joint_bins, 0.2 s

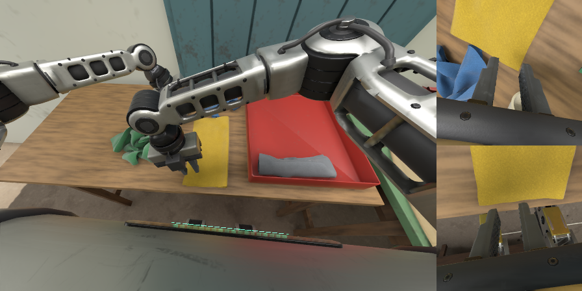R joints 89 -13 -104 92 95 -86 92, 265 100 884, -7 -19 -98, 23 -96 17, 24. L joints 75 45 -87 86 101 -64 -132, 499 152 880, 3 -45 -89, -23 87 -45, 26. Torso joints 413. Base. Head 5 58. Camera 109 6 1272, 53 5 -85, 9 -100 0

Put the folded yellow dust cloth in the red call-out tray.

132 142 128 147 118 134 108 67 130 134 126 142 123 130 163 60 128 128 128 128 128 128
